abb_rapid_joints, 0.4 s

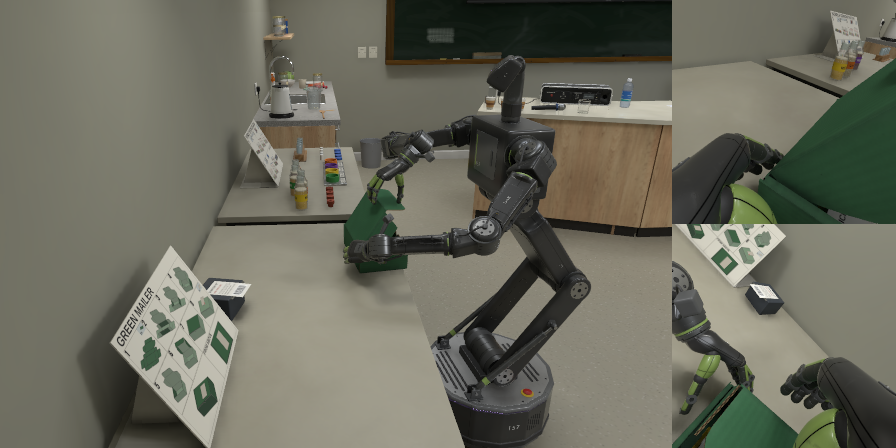R joints 79 11 -74 110 40 -100 77, 465 57 1028, 12 2 -99, 98 15 12, 76, tips 15 1 125, 21 92 126, 4 92 125, -13 93 122, -28 94 107. L joints 51 32 -52 59 113 -64 -24, 544 118 856, -41 -58 -70, -78 62 -6, 96, tips 15 12 123, 21 -103 125, 4 -106 125, -12 -107 122, -28 -103 103. Torso joints 424. Base. Camera 909 1637 1610, -16 -91 -38, -98 17 -1
T_ROB_R: MoveAbsJ [79.2,11.0,-73.9,109.8,39.5,-100.0,76.7], vmax, fine, tool0;
T_ROB_R: g_MoveTo 75.6;
T_ROB_R: Set_thumb [15.1,1.4,124.6];
T_ROB_R: Set_index [20.9,92.1,125.7];
T_ROB_R: Set_middle [4.3,92.0,125.4];
T_ROB_R: Set_ring [-12.9,93.0,121.7];
T_ROB_R: Set_little [-27.9,94.4,107.3];
T_ROB_L: MoveAbsJ [51.0,31.9,-52.0,58.5,112.6,-64.1,-23.9], vmax, fine, tool0;
T_ROB_L: g_MoveTo 96.0;
T_ROB_L: Set_thumb [15.4,12.4,123.0];
T_ROB_L: Set_index [20.6,-103.4,125.0];
T_ROB_L: Set_middle [4.4,-105.7,125.1];
T_ROB_L: Set_ring [-12.3,-107.1,121.5];
T_ROB_L: Set_little [-27.5,-102.8,103.1];
Set_torso [424.0];
Set_base [0.0,0.0,0.0];

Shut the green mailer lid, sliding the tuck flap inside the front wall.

T_ROB_R: MoveAbsJ [74.8,11.7,-77.9,114.2,36.1,-100.4,80.8], vmax, fine, tool0;
T_ROB_R: g_MoveTo 76.7;
T_ROB_R: Set_thumb [15.4,0.2,124.1];
T_ROB_R: Set_index [20.8,91.4,125.3];
T_ROB_R: Set_ring [-12.9,93.2,121.7];
T_ROB_R: Set_little [-27.3,95.1,107.1];
T_ROB_L: MoveAbsJ [51.1,31.9,-52.1,58.7,112.5,-64.1,-23.7], vmax, fine, tool0;
T_ROB_L: Set_thumb [15.4,12.5,123.2];
T_ROB_L: Set_index [20.8,-106.1,123.9];
T_ROB_L: Set_middle [4.4,-105.9,125.1];
T_ROB_L: Set_ring [-12.2,-107.3,121.3];
T_ROB_L: Set_little [-27.4,-103.9,102.4];
Set_torso [422.4];
Set_base [0.0,-0.1,0.0];
